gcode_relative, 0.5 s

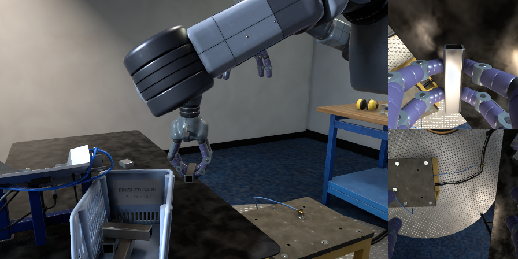R 563 90 1142, 0 0 -100, 0 100 0, 151, tips 22 -87 176, 22 87 176, -22 87 176, -22 -87 176. L 462 344 860, 8 -5 -100, 53 85 0, 19, tips 22 19 175, 22 -19 175, -22 -19 174, -22 19 175. Camera -373 718 1210, 88 -41 -23, -42 -91 0

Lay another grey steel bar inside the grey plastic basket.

T2 G91 G1 X-29.4 Y26.4 Z82.8 A0.0 B0.0 C18.4 S4.0
T2 M100 (thumb) 0.0 -1.1 -0.2
T2 M100 (index) 0.0 0.9 0.0
T2 M100 (middle) 0.0 1.0 -1.0
